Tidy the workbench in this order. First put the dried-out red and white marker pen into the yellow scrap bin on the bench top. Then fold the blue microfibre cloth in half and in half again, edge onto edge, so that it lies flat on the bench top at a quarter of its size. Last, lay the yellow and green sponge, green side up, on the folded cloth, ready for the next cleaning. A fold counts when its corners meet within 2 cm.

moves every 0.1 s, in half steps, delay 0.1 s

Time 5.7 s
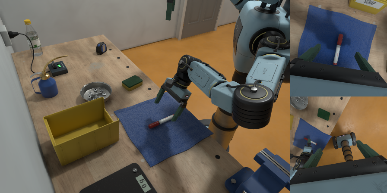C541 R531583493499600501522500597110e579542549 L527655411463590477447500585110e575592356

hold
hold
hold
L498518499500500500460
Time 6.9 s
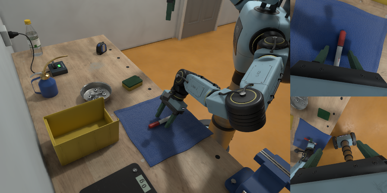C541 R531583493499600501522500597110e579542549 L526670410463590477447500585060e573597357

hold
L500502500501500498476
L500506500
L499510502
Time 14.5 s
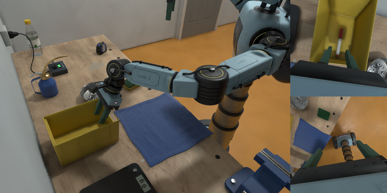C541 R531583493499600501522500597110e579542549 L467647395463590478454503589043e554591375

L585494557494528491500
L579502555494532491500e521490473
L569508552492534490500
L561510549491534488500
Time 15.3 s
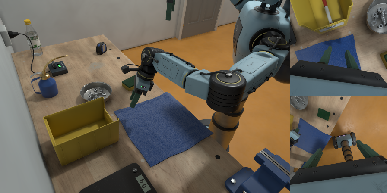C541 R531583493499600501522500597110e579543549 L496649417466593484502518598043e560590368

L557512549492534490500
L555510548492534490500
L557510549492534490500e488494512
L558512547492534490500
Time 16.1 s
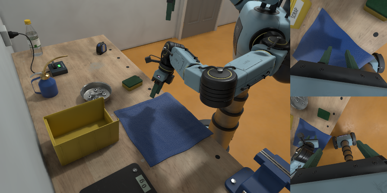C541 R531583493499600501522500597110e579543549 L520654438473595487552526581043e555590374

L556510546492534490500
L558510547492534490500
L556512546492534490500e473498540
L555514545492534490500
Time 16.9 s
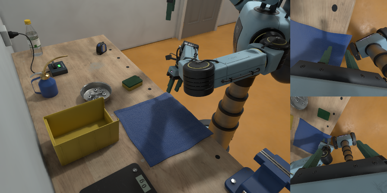C541 R531583493499600501522500597110e579543549 L542666455479597487582525551043e545596390

L510536506
L503516502
hold
L500500500
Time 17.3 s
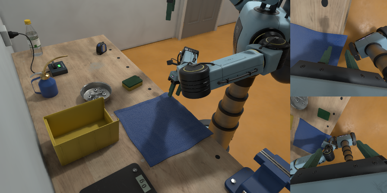C541 R531583493499600501522500597110e579543549 L543670456479597487583525551043e545599391

hold
L501502498
L503506499
L502510501
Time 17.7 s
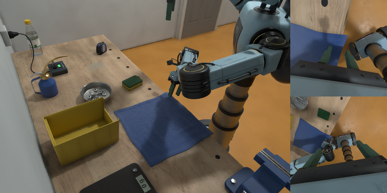C541 R531583493499600501522500597110e579543549 L543671456479597487583525551043e545599391

L502512501
L502512501
L503512499
L500512500
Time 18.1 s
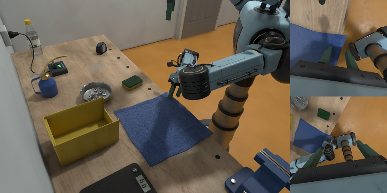C541 R531583493499600501522500597110e579543549 L544673456479597487583525551043e545601392

L500512500
L500512500
L500500500
hold
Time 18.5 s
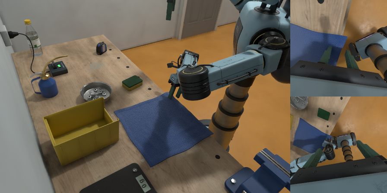C541 R532583493499600501522500597110e579543549 L544674456478597487582525551043e545601392

hold
hold
hold
hold
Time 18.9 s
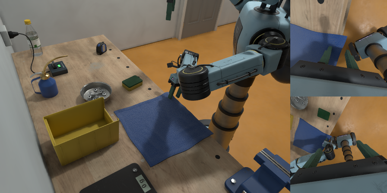C541 R531583493499600501522500597110e579543549 L543674456479597487582525551043e545601392

L495500497500502500489
L491500495500502500479
L490500494
L493500493501500498490
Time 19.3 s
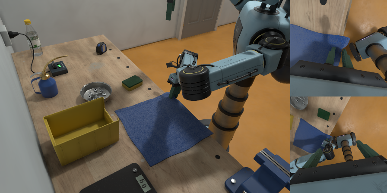C541 R531583493499600501522500597110e579543549 L542673455478597487583525550022e545601391

L488500493
L490502494500500500494
L491500495500500500494
L499504497
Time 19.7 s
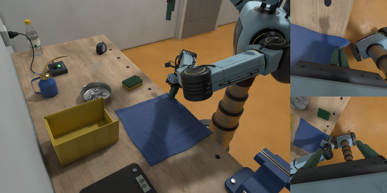C541 R531583493499600501522500597110e579543549 L540673454478597487583525550005e546600389

hold
hold
hold
hold
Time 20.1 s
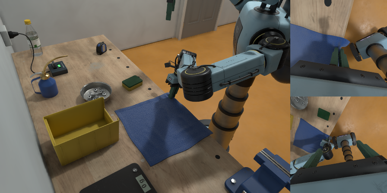C541 R531583493499600501522500597110e579543549 L540673454478597488583525550005e546600389

hold
hold
hold
hold
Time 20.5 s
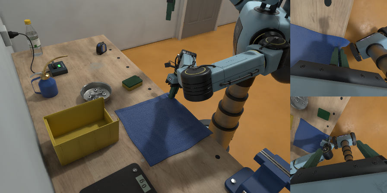C541 R531583493499600501522500597110e579543549 L540673454478597488583525550005e546600389

hold
hold
hold
hold
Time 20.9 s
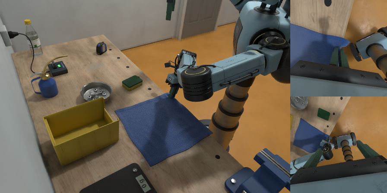C541 R531583493499600501522500597110e579543549 L540673454478597488583525550005e546600389

hold
hold
hold
hold
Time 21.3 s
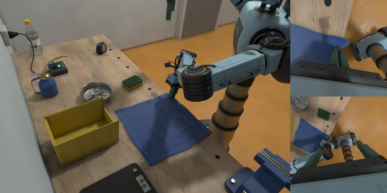C541 R531583493499600501522500597110e579543549 L540673454478597488583525550005e546600389

hold
hold
hold
hold
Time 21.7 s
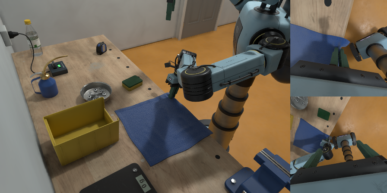C541 R531583493499600501522500597110e579543549 L540673454478597488583525550005e546600389

hold
hold
hold
hold
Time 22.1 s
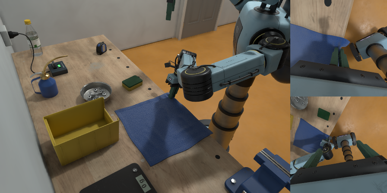C541 R531583493499600501522500597110e579543549 L540673454478597488583525550005e546600389

hold
hold
hold
hold
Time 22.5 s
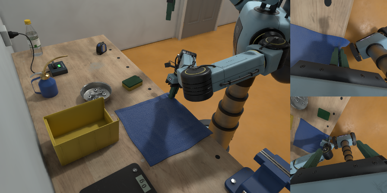C541 R531583493499600501522500597110e579543549 L540673454478597488583525550005e546600389

hold
hold
hold
hold
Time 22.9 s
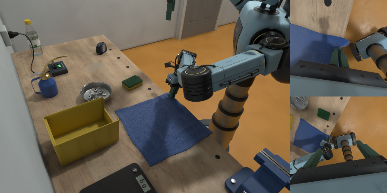C541 R531583493499600501522500597110e579543549 L540673454478597488583525550005e546600389

hold
hold
hold
hold
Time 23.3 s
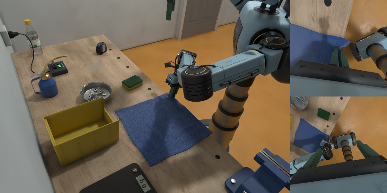C541 R531583493499600501522500597110e579543549 L540673454478597488583525550005e546600389

hold
hold
hold
hold
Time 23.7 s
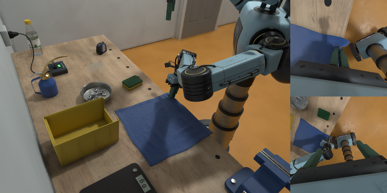C541 R531583493499600501522500597110e579543549 L540673454478597488583525550005e546600389

hold
hold
hold
hold
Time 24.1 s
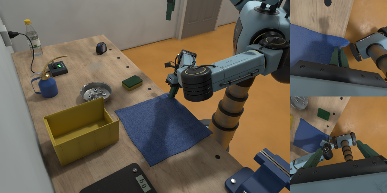C541 R531583493499600501522500597110e579543549 L540673454478597488583525550005e546600389

hold
hold
hold
hold
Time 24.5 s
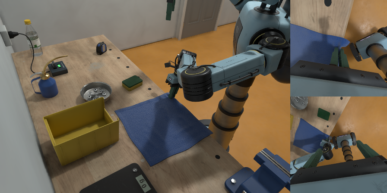C541 R531583493499600501522500597110e579543549 L540673454478597488583525550005e546600389

L499492497
L496480495
L491464495
L490456494
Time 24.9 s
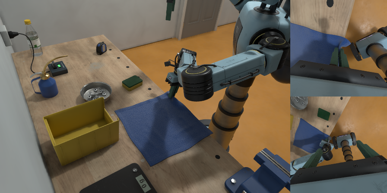C541 R531583493499600501522500597110e579543549 L539669453479597487583525550005e546598388

L493468496
L497488498
hold
hold
